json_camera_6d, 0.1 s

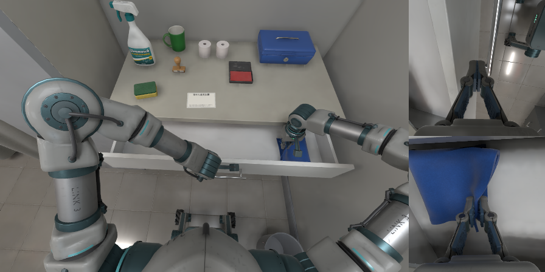R 360 42 770, 14 50 86, -99 2 14, 7. L 8 131 681, 1 24 97, -6 97 -24, 0. Base. Camera 1504, 0 -47 -88
{"right": {"position": [0.360, 0.042, 0.770], "rotation": [-0.054, 0.869, -0.493, -0.989, 0.021, 0.144], "gripper": 0.007}, "left": {"position": [0.008, 0.131, 0.681], "rotation": [0.998, 0.054, -0.026, -0.058, 0.968, -0.244], "gripper": 0.000}, "base": [0.000, 0.000, 0.000]}

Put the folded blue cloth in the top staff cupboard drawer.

{"right": {"position": [0.375, 0.037, 0.758], "rotation": [-0.052, 0.868, -0.494, -0.998, -0.026, 0.058], "gripper": 0.007}, "left": {"position": [0.008, 0.131, 0.681], "rotation": [0.998, 0.054, -0.026, -0.059, 0.968, -0.243], "gripper": 0.000}, "base": [0.000, 0.000, 0.000]}
